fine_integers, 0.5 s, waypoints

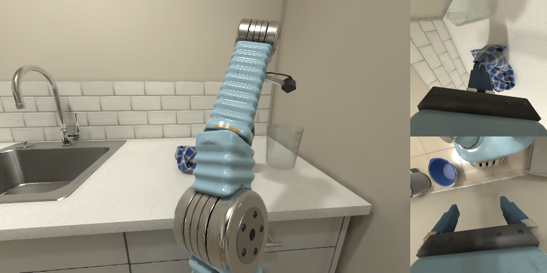R 313 -138 941, 0 0 -100, 0 100 0, 94. L 140 601 1114, 14 66 -74, -51 -59 -63, 2. Camera -21 94 1203, 9 95 -29, 100 -9 0
31292,-13830,94126,2,-31397,12,9400,13983,60136,111409,-22959,7001,852,239

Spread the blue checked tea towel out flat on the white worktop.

31290,-13850,94124,2,-31405,0,9400,15552,56632,108573,-24942,3755,-850,119
